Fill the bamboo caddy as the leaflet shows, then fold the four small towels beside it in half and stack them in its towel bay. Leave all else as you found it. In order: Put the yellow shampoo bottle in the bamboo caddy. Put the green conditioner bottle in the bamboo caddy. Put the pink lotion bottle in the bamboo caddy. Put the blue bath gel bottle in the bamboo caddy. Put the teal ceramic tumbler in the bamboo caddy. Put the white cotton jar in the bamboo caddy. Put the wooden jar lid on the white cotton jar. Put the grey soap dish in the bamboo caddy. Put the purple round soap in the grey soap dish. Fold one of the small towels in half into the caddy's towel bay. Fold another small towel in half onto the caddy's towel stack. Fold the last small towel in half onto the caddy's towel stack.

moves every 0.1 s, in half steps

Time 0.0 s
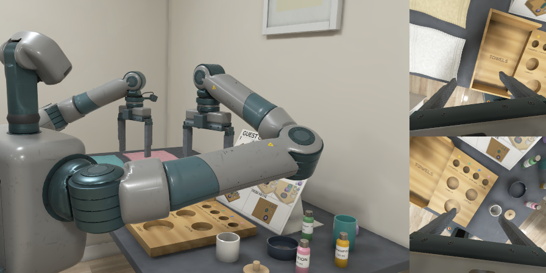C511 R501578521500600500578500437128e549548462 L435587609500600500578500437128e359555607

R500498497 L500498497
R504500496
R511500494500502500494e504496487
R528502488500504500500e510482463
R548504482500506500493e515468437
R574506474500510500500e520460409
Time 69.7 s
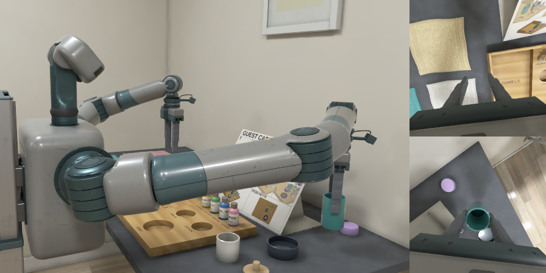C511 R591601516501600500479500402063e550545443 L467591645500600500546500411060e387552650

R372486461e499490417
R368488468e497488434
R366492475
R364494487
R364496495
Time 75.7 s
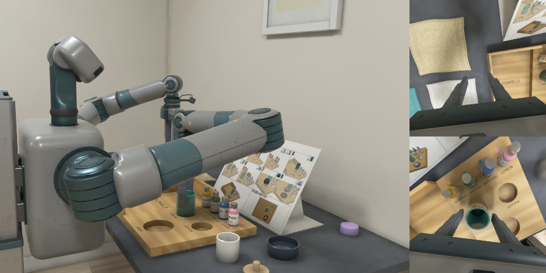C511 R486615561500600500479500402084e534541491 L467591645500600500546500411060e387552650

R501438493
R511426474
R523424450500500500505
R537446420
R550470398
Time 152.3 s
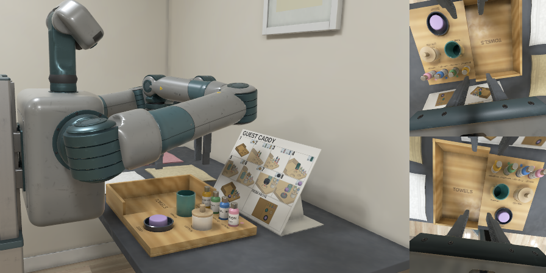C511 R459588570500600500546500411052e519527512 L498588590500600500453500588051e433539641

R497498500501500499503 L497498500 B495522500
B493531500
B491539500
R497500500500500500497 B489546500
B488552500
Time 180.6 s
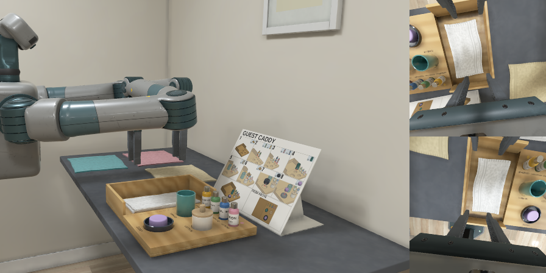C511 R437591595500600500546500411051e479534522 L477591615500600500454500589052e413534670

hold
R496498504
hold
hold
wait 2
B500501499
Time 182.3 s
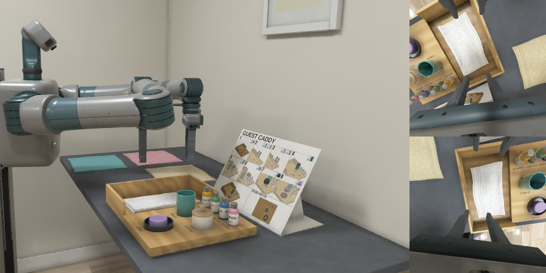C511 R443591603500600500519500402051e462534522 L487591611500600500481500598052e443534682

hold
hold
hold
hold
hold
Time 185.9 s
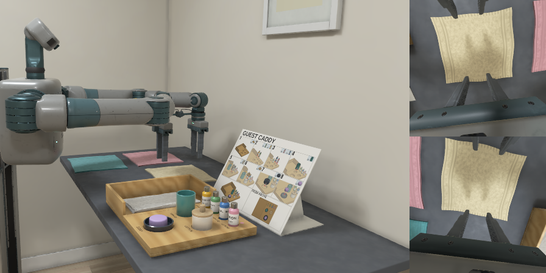C511 R453612688500600499546499411051e453545603 L493612708500600500454500589052e416548745

hold
hold
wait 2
L497498497
R498498496 L497498494
hold
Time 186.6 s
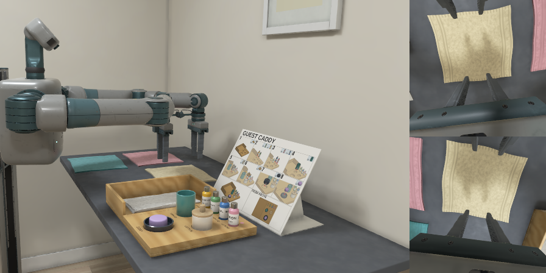C511 R454612689500600500546500411051e453545603 L493613709500600500454500589052e416548745

hold
R498498496 L498496496
hold
hold
R497506497 L498506496
R499516499 L498516496
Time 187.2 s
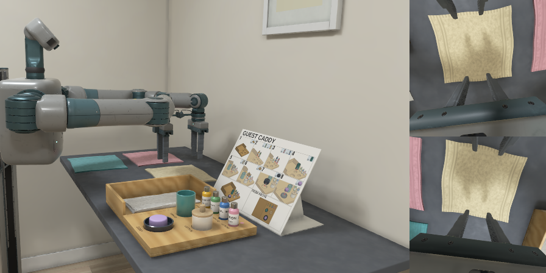C511 R454613688500600500546500411051e453545603 L493613709500600500454500589052e416548745

R497538500 L498538496e506518494
R497556500 L500556497e501524496
R496568502 L500568497
R497570500501500501500 L500568494499500499500
R496558499 L500556494
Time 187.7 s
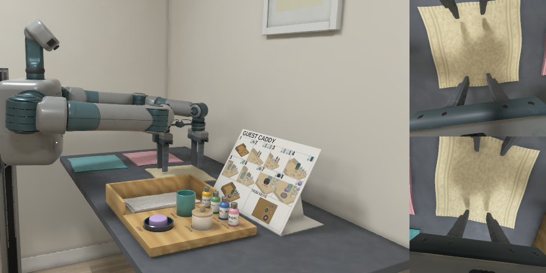C511 R454625689500600500546500411051e453552604 L493625708500600500454500589052e416553744

R497542497 L498540496
L498520496
R499508499
hold
L499498499
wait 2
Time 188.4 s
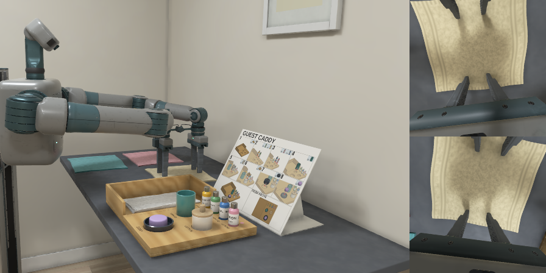C511 R454629689499600500546501411051e452556604 L493629708500600500454501589052e416556744

hold
hold
L500496497
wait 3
L499498499
R497502497 L497502500
R497506497499500499500 L497506500501500501500
R499510499 L497510500
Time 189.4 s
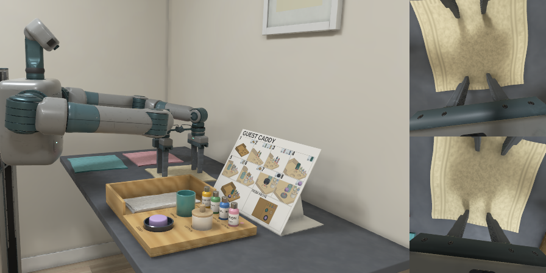C511 R453630689500600500546500411051e452556604 L493630708500600500454500589052e416556744

R499510499 L499510499
R500510497 L499510499
R498508496 L499508499
R498508496 L499508499
R498510496 L499510499
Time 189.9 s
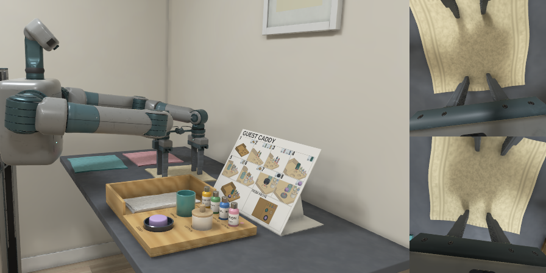C511 R453632689500600500546500411051e452557604 L493632708500600500454500589052e416557743

R500498497 L499498499
hold
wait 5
R498502496 L499502499
hold
L499504499
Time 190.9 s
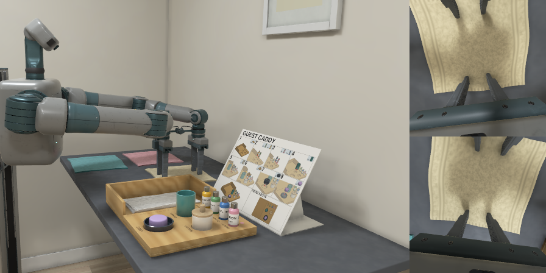C511 R453631689500600500546500411051e452557604 L493632708500600500454500589052e416557743

R500504497
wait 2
L499504499
R498504496500500500490 L499504499500500500490
R498504496500500500490 L499506499500500500490
R497504497500500500490 L499504499500500500490
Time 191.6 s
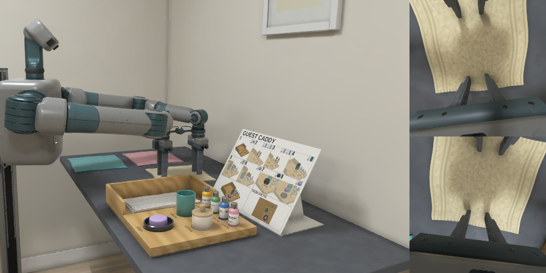C511 R454632689500600500546500411032e452557604 L493632708500600500454500589033e416557743

R499502499500500500490 L499504499500500500490
R499504499500500500490 L497504500500500500490
R499504499500500500490 L497504500500500500490
R499504499500500500490 L497506500500500500490
R497502497500500500490 L497506500501500501490
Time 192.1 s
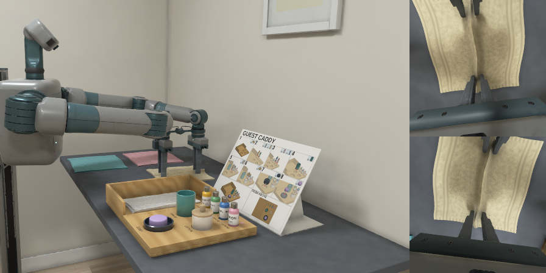C511 R454632689500600500546500411013e452557604 L493632708500600500454501589014e416557744

R497502497500500500490 L499504499501500501493
R497504497500500500493 L499504499501500501493
R499504499500498500494
hold
hold
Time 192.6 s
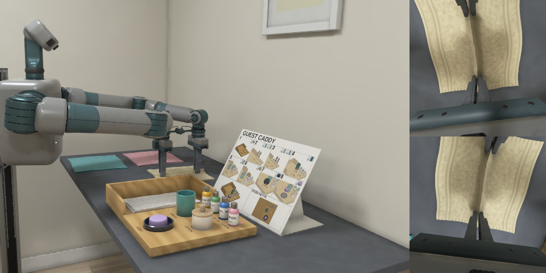C511 R454632689500600500547500411006e452557604 L493632708500600500454500589006e417557743

R499502499500500500500
R499504499500500500490
hold
hold
R497502497
hold
R497504497
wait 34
R499500499 L497498497
R499492499 L497490497
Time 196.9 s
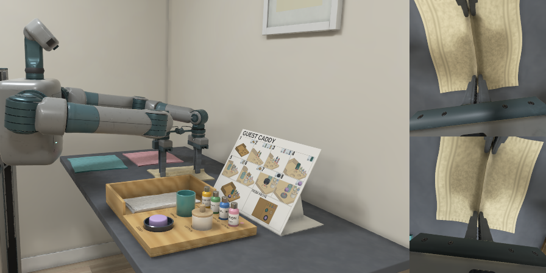C511 R454632689500600500546500411004e452557604 L493632708500600500454500589006e417557743

R497476497 L497474497
R497458497 L497456497500500500490
R497434497 L497434497
R496418499 L497418497
R497410497 L496408496
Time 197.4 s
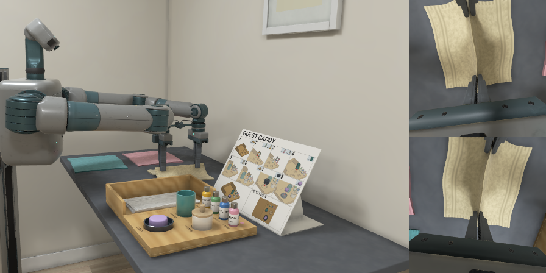C511 R454625689500600500546500411004e453551604 L493625708500600500454500589004e416553744

R494408494 L494406494
R494408492 L494406492
R491408486 L491408489500500500500e504454498
R490408482 L488408483e504454496
R484410474 L482410478e504454496
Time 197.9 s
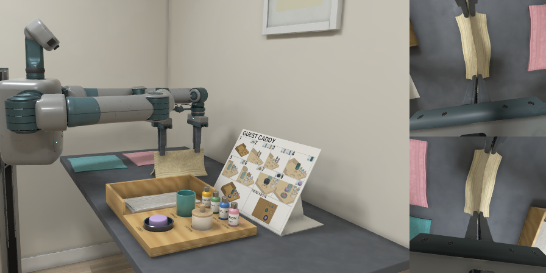C511 R453606688500600500547500411004e454540602 L492606707500600500454500589004e416544745

R478418462 L475418465
R472428451 L469428454
R464446439500500503500 L463446440
R460462429 L459462430
R454478423 L454478423
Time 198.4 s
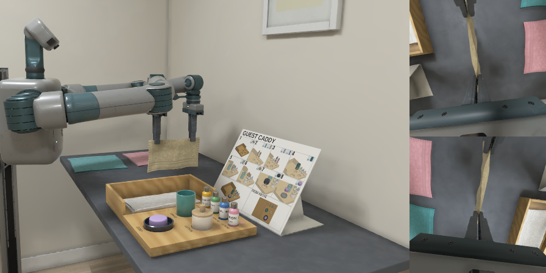C511 R447591678500600500546500411004e457532594 L486591698500600500454500589004e417538744

R453490419 L453488422
R451496418 L451496421
R451498418 L451498421e514498485
R451500418e518510443 L450498419500500500500e515494481
R451500418 L450498419
